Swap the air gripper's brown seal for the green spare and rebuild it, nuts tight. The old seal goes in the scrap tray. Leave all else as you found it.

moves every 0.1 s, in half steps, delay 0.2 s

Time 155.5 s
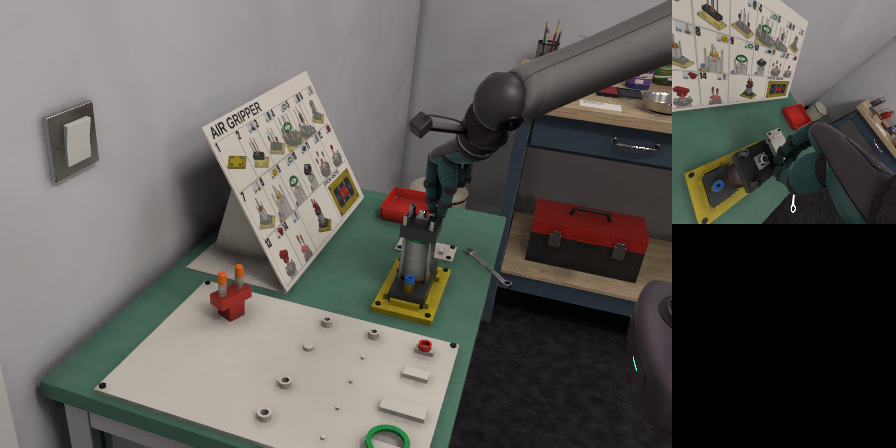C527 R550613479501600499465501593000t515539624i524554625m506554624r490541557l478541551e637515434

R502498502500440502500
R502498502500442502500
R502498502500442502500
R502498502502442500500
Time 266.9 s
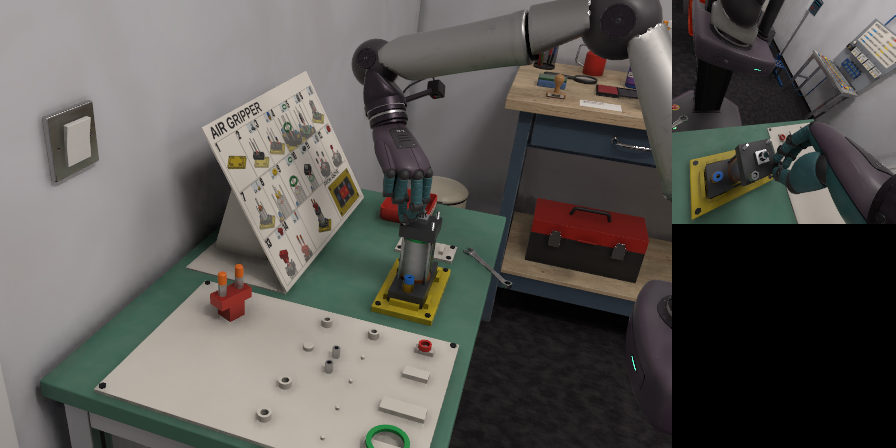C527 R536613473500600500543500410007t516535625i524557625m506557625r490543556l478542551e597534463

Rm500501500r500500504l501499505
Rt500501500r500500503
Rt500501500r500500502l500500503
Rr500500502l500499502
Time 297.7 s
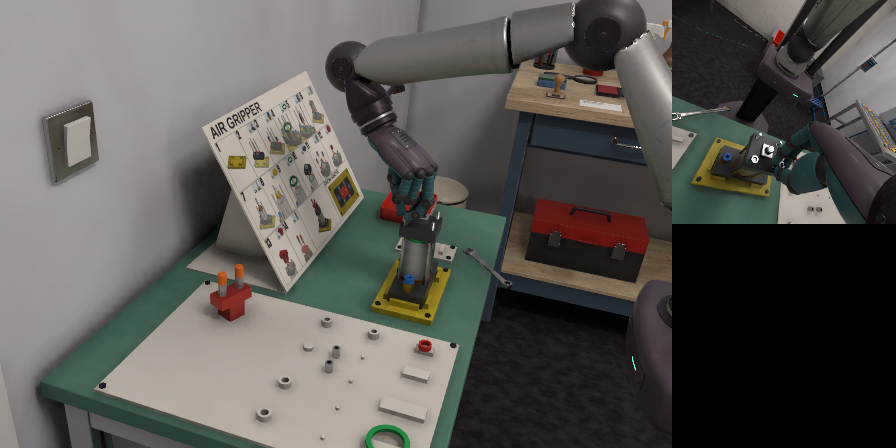C527 R536612473500600499582499443001t514538624i524553625m506555625r490543556l478542551e590536456

R502488500
R502476500
R502464500
R502462500
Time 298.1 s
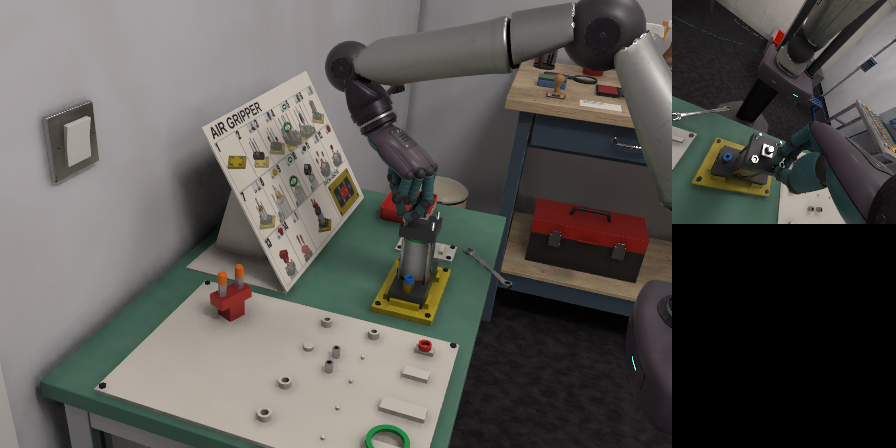C527 R536611473501600499582499443000t514539624i524553625m505555625r490543556l478542551e590536455

R502470500
hold
hold
hold
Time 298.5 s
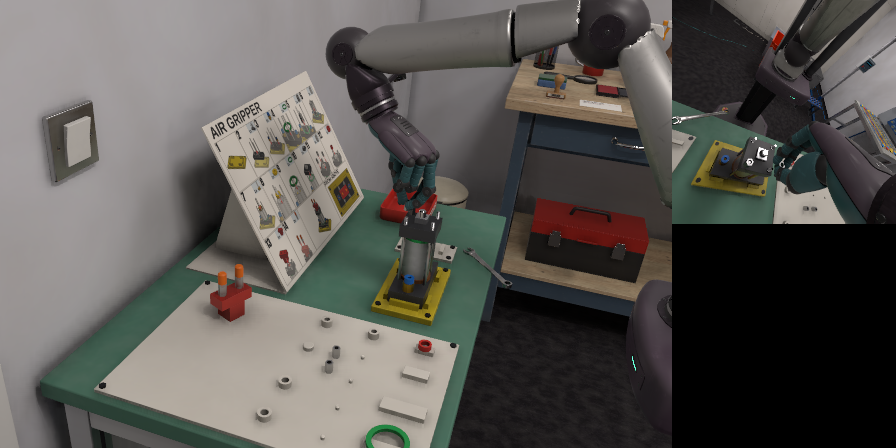C527 R536606473500600499582499443000t514539624i524553625m505555625r490543556l478542551e591535455

hold
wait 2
R492500485t501507498m500495498
R480500467
R463510441502500500500
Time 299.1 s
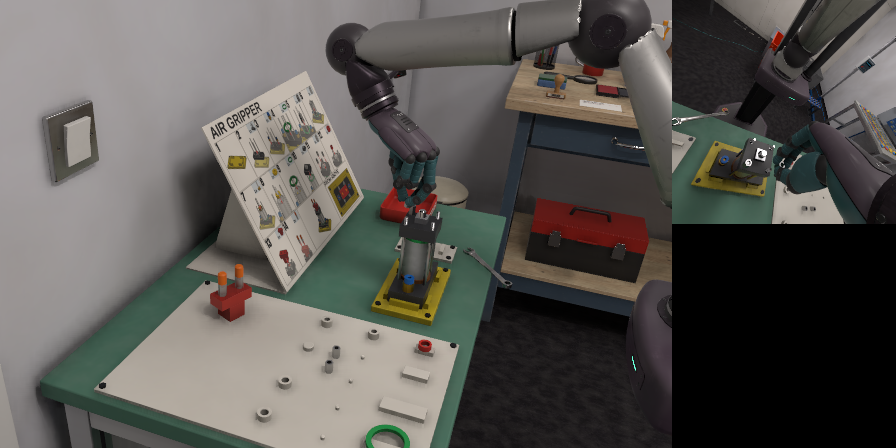C527 R536605473501600499582499443000t514539624i524553625m505555625r490543556l478542551e590536455

R450524421
R443546408502500502500
R442568406
R445584408
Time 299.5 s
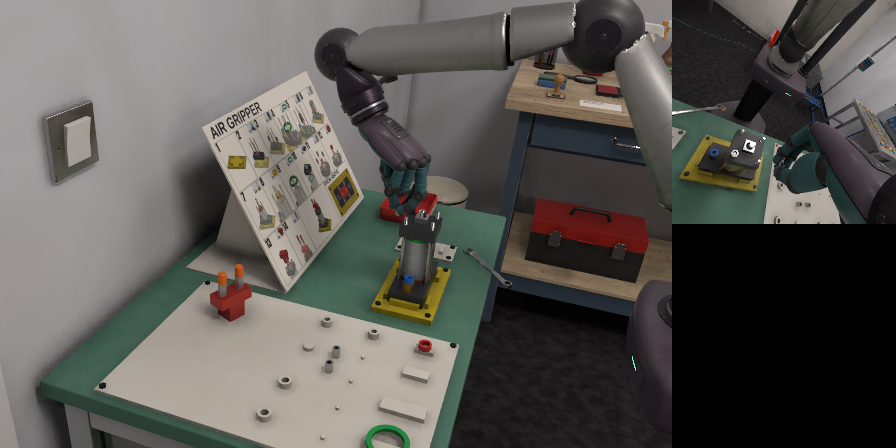C527 R530607464501600500582500443000t515539624i524553625m505555625r490543556l478542551e586538452

R449592413
R450596415t500509497i499497499m500495497
R452598417i499496499m500494497
R460598432t500510496
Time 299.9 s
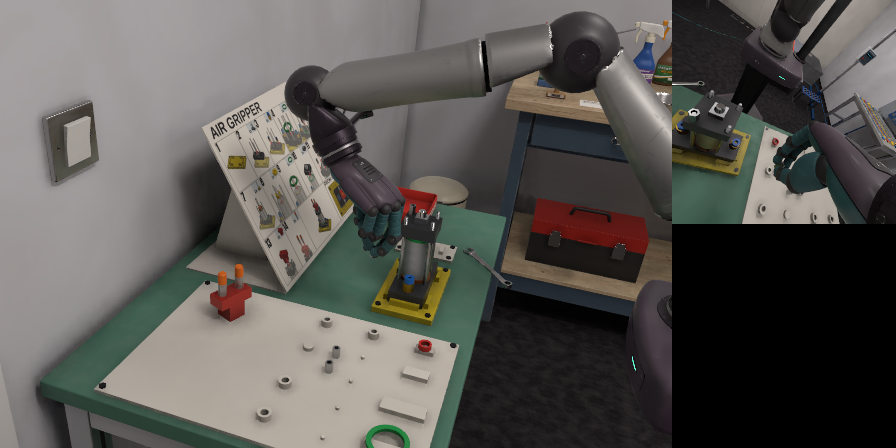C527 R520621449500600500582500443000t515539624i524553625m505555625r490543556l478542551e577546449

R472594450m500494497
R484584470
R494572485t501510497i498494498m500495498
R499554494t500508498
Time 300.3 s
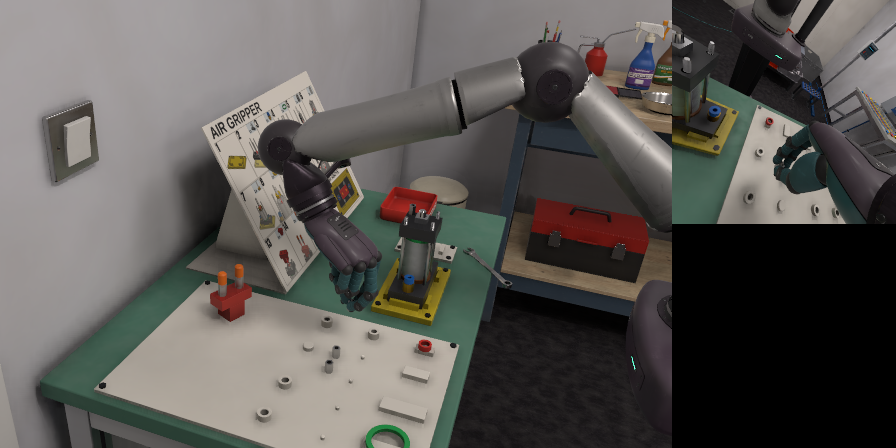C527 R514636439500600500582500443000t516539624i524553626m506555625r490543556l478542551e570554446

R502536500t500506498i499496498m500496498
R502520500
hold
Rt500508498m500496499
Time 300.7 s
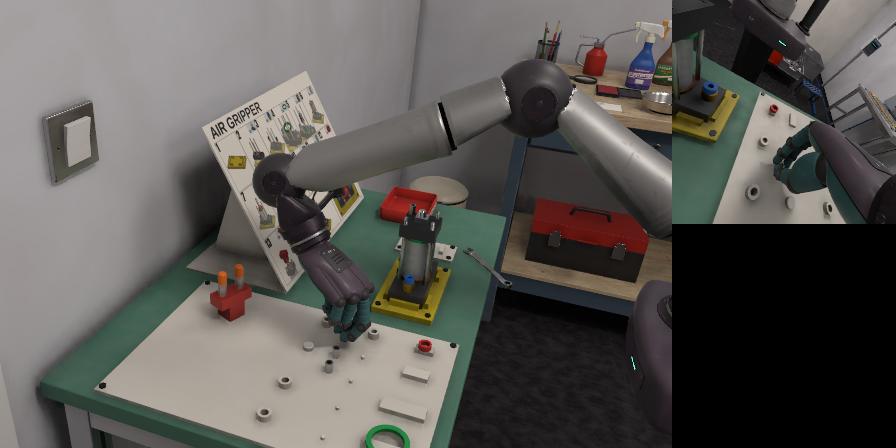C527 R513645437500600500582500443000t515539624i524553625m506555625r490543556l478542551e568558446

hold
hold
Rt500504499i499498500m500498499
Rt500500499i500499500m500500499
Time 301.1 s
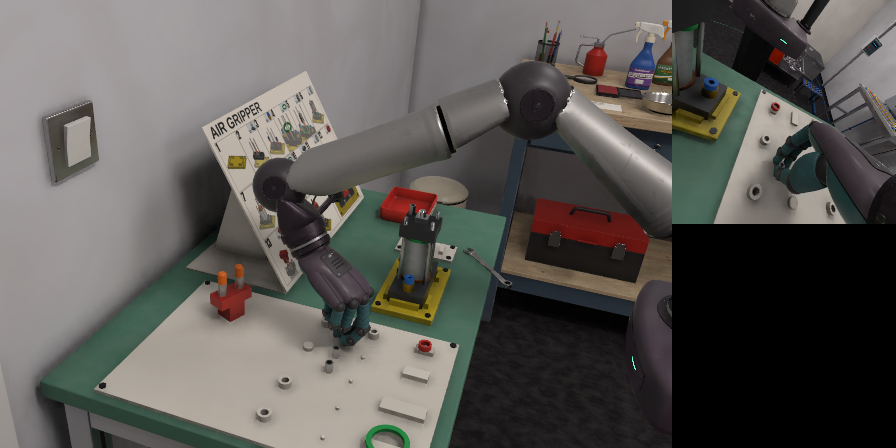C527 R513646437500600500582500443000t515539624i524553625m506555625r490543556l478542551e568558446

Rt500498500i500502500m500502500
Rt500496500i500504500m500504500
Rt500492500i501512500m500509500r500499502l500499501
Rt500492500i500512500m500510500r500498505l500500503
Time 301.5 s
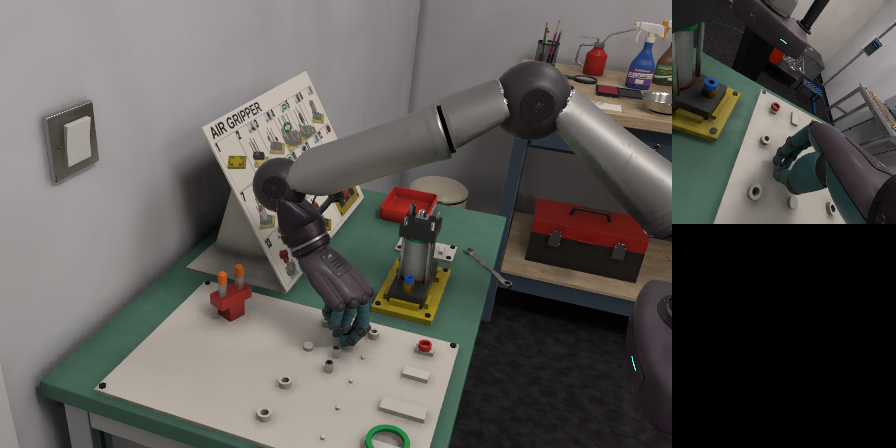C527 R513646437500600500582500443003t515537624i524554625m506556625r490543556l478542551e568558446

Rt500495500i500508500m501506500r500499504l500499503
Ri499502500r500498506l501498506
Rm500499500r500499505
Rm500499500
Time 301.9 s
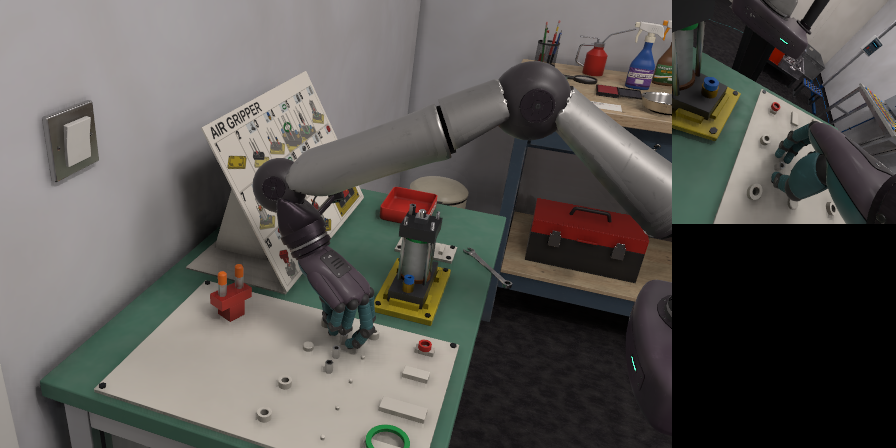C527 R513646437500600500582500443021t515529624i524565625m506565625r490542560l478541554e568558446

Rr500500502l500500502
Rr500500502
Rl500500501
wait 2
R502478502t500503500i500499500m500499500
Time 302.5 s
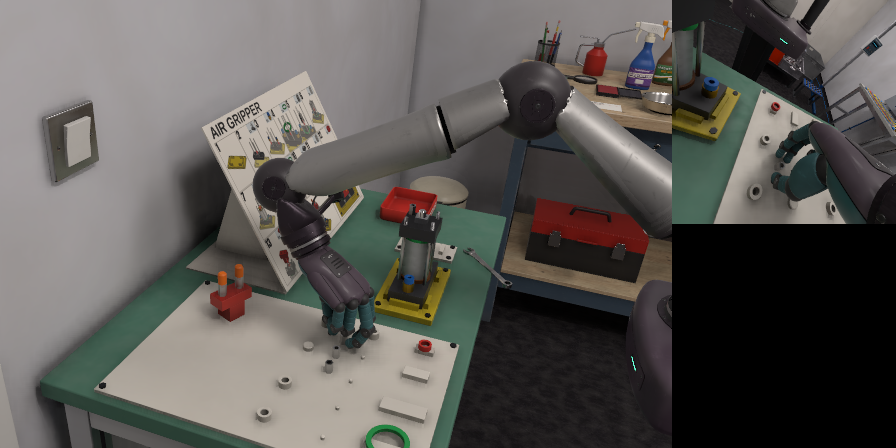C527 R513646437500600500582500443021t515529624i524565625m506564625r490541566l478539559e568558446

R503456504500504500500t500507498i500497499m500497499r500500498l501500499
R508428513500528500500t500502500i500499500m500499500r500499500l501500500e527462508
R515406524498558500500t500505499i500497499m500497499r500500499l500500499e548438518
R522390535500590500500t500498500i500501500m500500501r500500501l500500501
R529382544498612500500t500504499i500498499m500498499r500500499l500500499
